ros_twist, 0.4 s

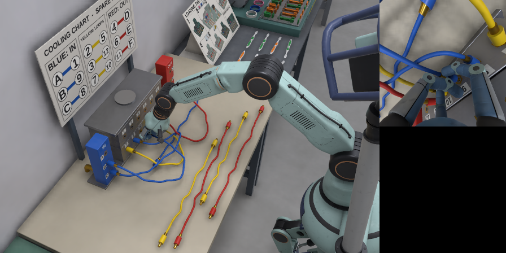R 663 43 901, 36 3 -93, 93 8 36, 16, tips 0 28 102, 8 1 129, -11 -1 130. Base. Camera 89 896 2014, 30 -63 -72, -91 -42 -1

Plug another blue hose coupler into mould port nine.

twist: {linear: {x: 0.014, y: 0.005, z: 0.007}, angular: {x: 0.00, y: 0.00, z: 0.00}}
gripper: {position: 0.001}
thumb: {thumb_x: 0.000, thumb_y: 0.000, thumb_z: 0.000}
index: {index_x: 0.000, index_y: 0.000, index_z: 0.000}
middle: {middle_x: 0.000, middle_y: 0.000, middle_z: 0.000}
cmd_vel: {linear: {x: 0.000, y: 0.000}, angular: {z: 0.000}}
